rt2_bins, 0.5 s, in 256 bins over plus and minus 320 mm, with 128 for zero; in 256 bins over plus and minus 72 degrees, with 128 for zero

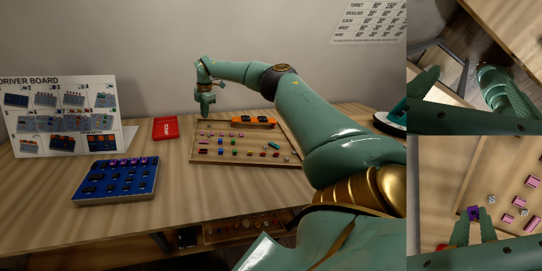R 635 -410 69, 0 0 -100, -100 8 0, 17. L 452 359 237, 0 0 -100, 0 -100 0, 110. Base. Head -38 40. Camera 181 -52 415, 61 -47 -64, -61 -79 0

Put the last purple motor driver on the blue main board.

0 126 165 136 128 128 152 255 128 128 128 128 128 128 0 128 128 128 128 128
